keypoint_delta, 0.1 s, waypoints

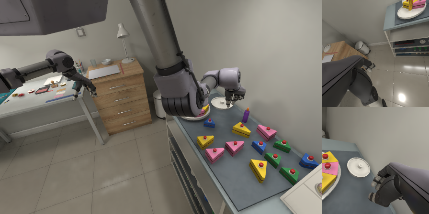R 305 484 650, 1 100 0, 66 -1 75, 16, tips 15 31 125, 22 62 125, 5 62 126, -11 40 66, -27 38 59. L -455 392 701, -19 94 -28, -49 -34 -81, 96, tips 15 12 123, 26 -105 124, 5 -106 125, -16 -106 122, -40 -102 103. Base. Camera 604, -6 58 81, 99 11 0

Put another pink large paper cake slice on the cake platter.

R572501428484500512513500483t500500500i500499500m500499500r500500499l500500500 L500500499500502502500500502 B500500500
